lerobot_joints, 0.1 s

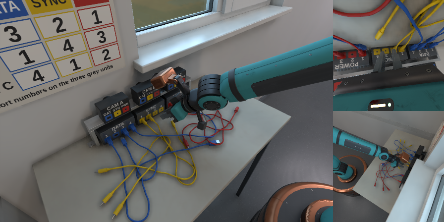R joints -44 3 120 -24 11 28, 596 485 53, 57 44 -69, -60 80 0, 19. Camera 131 655 506, 70 -26 -66, -37 -93 -3
{"j1.pos": -43.6, "j2.pos": 2.9, "j3.pos": 120.2, "j4.pos": -23.5, "j5.pos": 11.5, "j6.pos": 27.7, "grip.pos": 17}

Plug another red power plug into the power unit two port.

{"j1.pos": -38.8, "j2.pos": 1.3, "j3.pos": 121.7, "j4.pos": 8.6, "j5.pos": 11.2, "j6.pos": -10.0, "grip.pos": 17}
